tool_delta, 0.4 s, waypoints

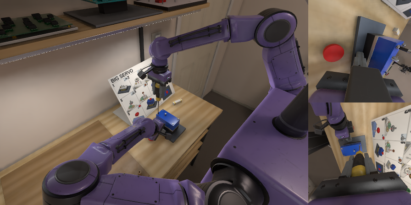R 25 425 522, 0 100 0, -75 0 66, 30. L 48 634 459, 42 77 47, 52 -64 57, 0. Base. Camera 1523, 0 68 73, 100 -1 0

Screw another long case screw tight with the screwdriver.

R500501492500500498491 L500497503501500500500 B500500500
